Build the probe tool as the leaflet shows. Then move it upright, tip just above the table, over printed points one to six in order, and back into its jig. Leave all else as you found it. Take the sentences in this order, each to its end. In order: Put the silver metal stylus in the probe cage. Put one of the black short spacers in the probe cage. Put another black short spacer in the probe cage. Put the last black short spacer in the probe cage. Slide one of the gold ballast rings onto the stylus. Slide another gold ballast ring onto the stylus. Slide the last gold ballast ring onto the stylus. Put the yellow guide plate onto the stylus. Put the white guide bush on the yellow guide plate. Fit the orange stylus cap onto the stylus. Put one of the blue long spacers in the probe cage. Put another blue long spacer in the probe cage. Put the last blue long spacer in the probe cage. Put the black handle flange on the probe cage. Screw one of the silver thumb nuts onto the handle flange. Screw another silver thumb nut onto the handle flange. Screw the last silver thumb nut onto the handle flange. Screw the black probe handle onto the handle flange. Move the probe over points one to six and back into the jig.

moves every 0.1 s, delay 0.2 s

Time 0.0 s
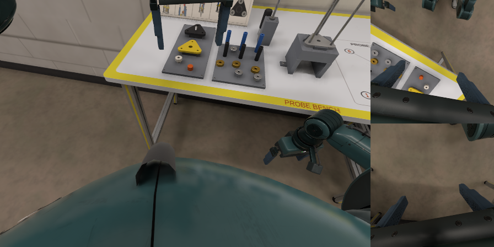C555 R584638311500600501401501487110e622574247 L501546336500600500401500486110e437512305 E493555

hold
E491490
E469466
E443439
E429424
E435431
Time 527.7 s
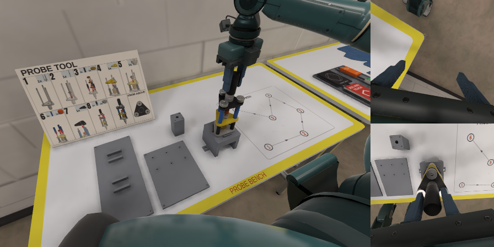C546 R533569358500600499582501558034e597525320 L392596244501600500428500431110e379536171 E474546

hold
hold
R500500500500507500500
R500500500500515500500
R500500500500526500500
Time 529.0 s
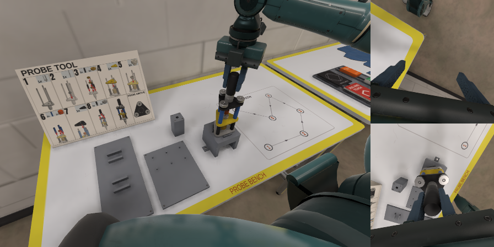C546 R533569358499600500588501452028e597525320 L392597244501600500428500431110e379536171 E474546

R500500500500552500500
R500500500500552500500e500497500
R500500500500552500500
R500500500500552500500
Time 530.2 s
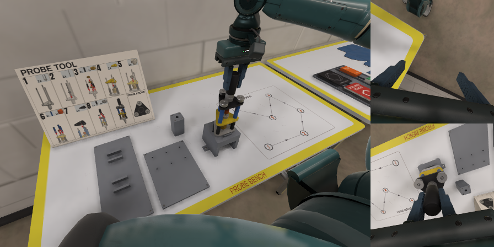C546 R533569357500600501403501476028e597522319 L392596244501600500428500431110e379536171 E474546

R500499499500551500500
R500499499500551500500e500496499
R500499500500552500500
R500499500500552500500
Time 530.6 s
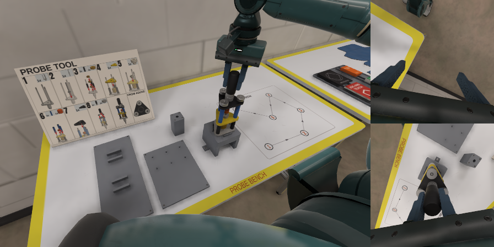C546 R533569357501600500413500550028e597521319 L392596244501600500428500431110e379536171 E474546

R500499500500551500500
R500499500500547500500e500497499
R500499500500542500500
R500499500500531500500
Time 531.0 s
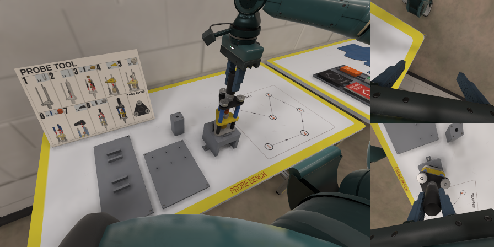C546 R532569357501600500471501596028e597521319 L392596244501600500428500431110e379536171 E474546

R500499500500520500500
R500499500500510500500
hold
hold
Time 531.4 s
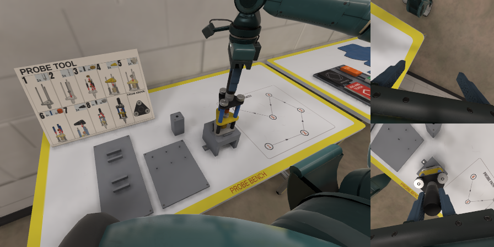C546 R532568358500600499512501599028e597520319 L392595244501600500428500431110e379536171 E474546

hold
hold
R500498500
hold
hold
R500498500500500500515
R500498500500500500508
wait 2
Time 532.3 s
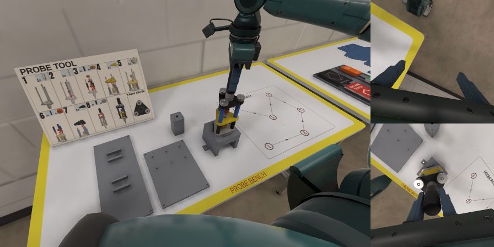C546 R532568358500600499513501599034e597520319 L392595244501600500428500431110e379536171 E474546

hold
R500501500
R500502499500497500500
R500501499500491500500
R500500500500480500500
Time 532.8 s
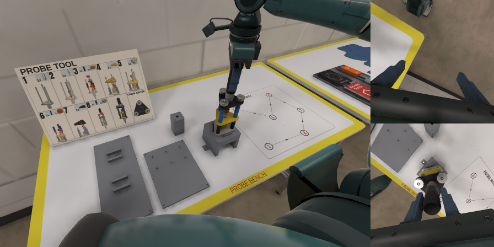C546 R532568358500600499512501599036e597519319 L392595244501600500428500431110e379536171 E474546

R500500500500468500500
R500500500500459500500e500499500
R500500500500453500500
R500500500500450500500
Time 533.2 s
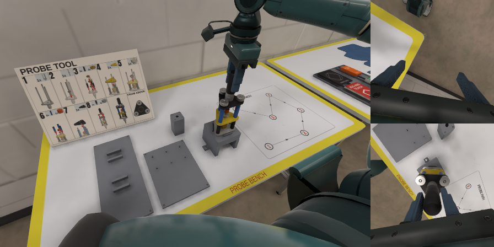C546 R532568357501600499476501597036e597520319 L392595244501600500428500431110e379536171 E474546

R500501500500449500500
R500500500500448500500e501500500
R500500500500448500500
R500500500500448500500
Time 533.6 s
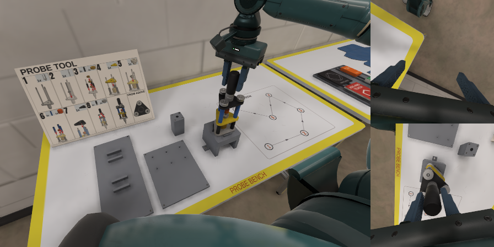C546 R533568357501600500423501563036e597521319 L392596244501600500428500431110e379536171 E474546

R500501500500449500500
R500500500500449500500e500499499
R500500499500448500500
R500499499500448500500
